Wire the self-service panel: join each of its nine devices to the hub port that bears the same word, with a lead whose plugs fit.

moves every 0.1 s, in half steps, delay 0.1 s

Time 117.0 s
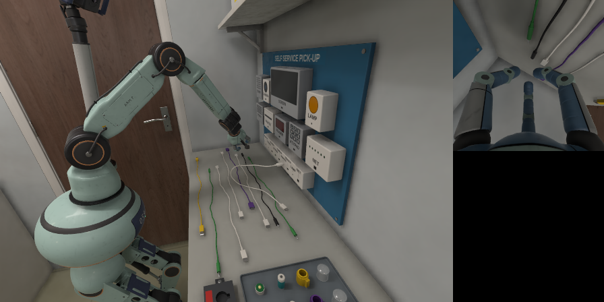C525 R505609509521575562403510520023t500475647i515509647m485509646e446495437

R488490508510566534500
R484494504510564534500
R484496502510566534500
R484500498510568534500
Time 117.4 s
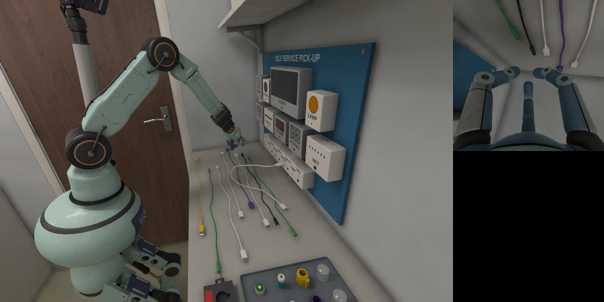C525 R502607510530578555426483565023t500475647i515509647m485509646e441491440

R486502494510566532500
R488504486508564530500
R496508474496542514500
R506514462484526504500
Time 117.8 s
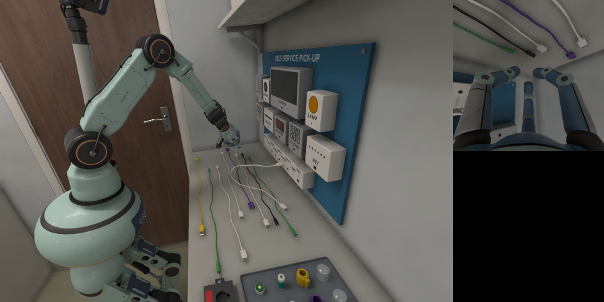C525 R500608507536582544470466589023t500475647i515509647m485509646e438489441

R510514466490536508500
R510510478506556518500
R510506484514564520500
R510504488516568520500
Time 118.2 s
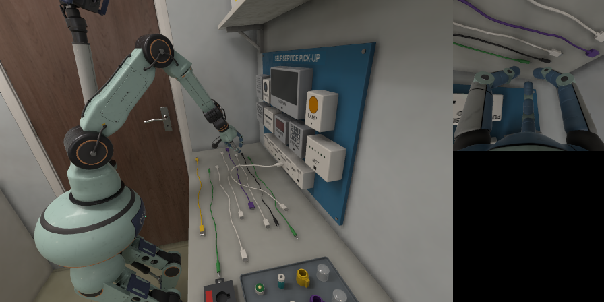C525 R502611500540587529504467594023t500475647i515509647m485509646e438490442

R510506492516568518500
R512506494516566518500
R512506496516568518500
R510506500518568518500
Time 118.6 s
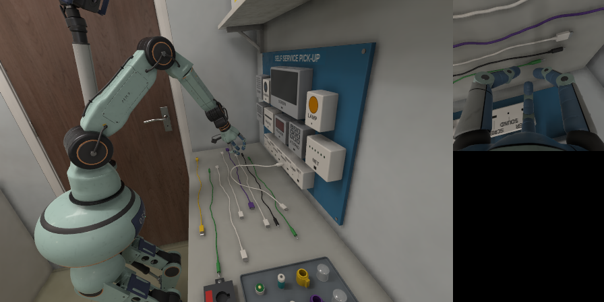C525 R504612498540589520549461578023t500475647i515509647m485509646e438492444

R510504506518566516500
R508504508518566516500
R506506510518566518500
R506504514518566518500
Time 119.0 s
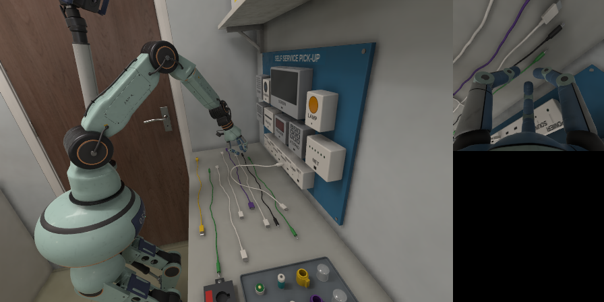C525 R506613499535593512588463530023t500475647i515509647m485509646e440496447

R504506520518566518500
R502506524518568520500
R500506524516566520500
R498508526516566520500
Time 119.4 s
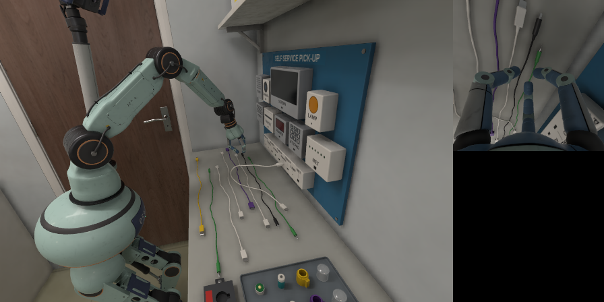C525 R507615503527596509595474484023t500475647i515509647m485509646e442500449

R498512526516564522500
R502514524516564524500
R510518518514566526500
R520522510512566526500
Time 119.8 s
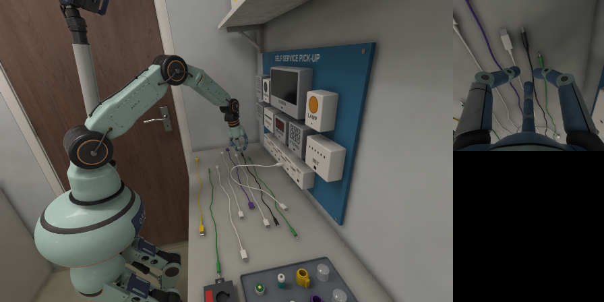C525 R506617509513599510573497432023t500475647i515509647m485509646e447509453

R532528502512566526500
R540532498512562524500
R542530492510552520500
R534524492508538514500
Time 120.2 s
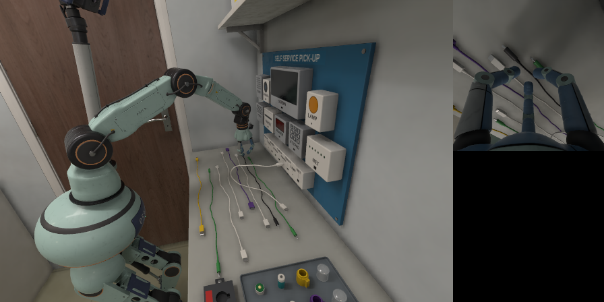C525 R513624510500599515532514406023t500475647i515509647m485509646e454523452

R518514494504518506500
R506504498502506502500
hold
R500500500
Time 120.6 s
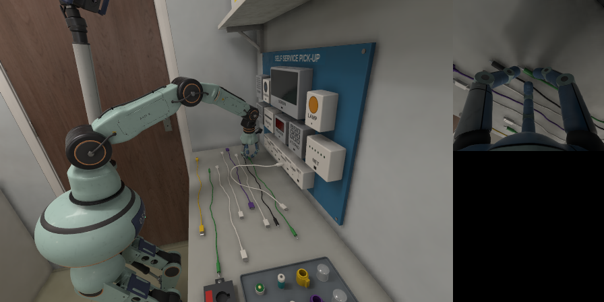C525 R517626509497598518518518403023t500475647i515509647m485509646e456526451

hold
R500506500498498498500
R500510500496500498500
R502512500496500500500
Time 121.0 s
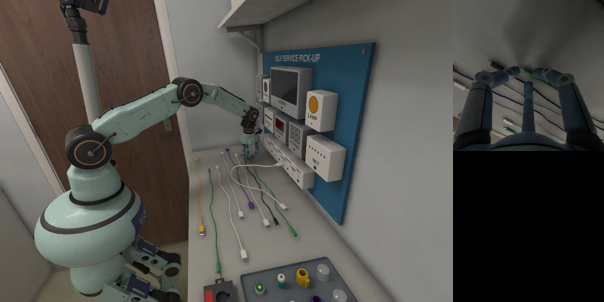C525 R517627509497599516519516403023t500475647i515509647m485509646e456527452

R502510498496500500500
R500508498
R500506500
hold
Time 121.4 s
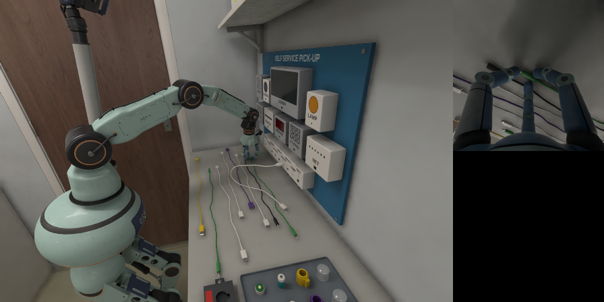C525 R517629509497599514519515403023t500475647i515509647m485509646e456529452

hold
hold
hold
Ri495497500m505497500
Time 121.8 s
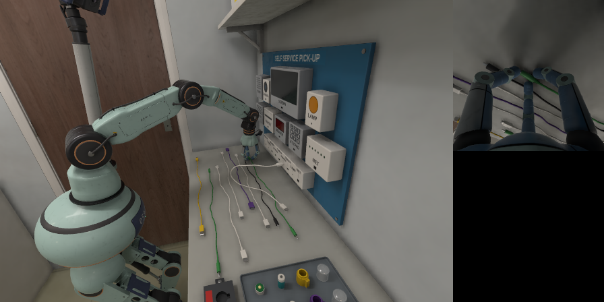C525 R517629509497599514519515403023t500475647i515509647m485509646e457529452

hold
hold
hold
Ri496498499m503499500
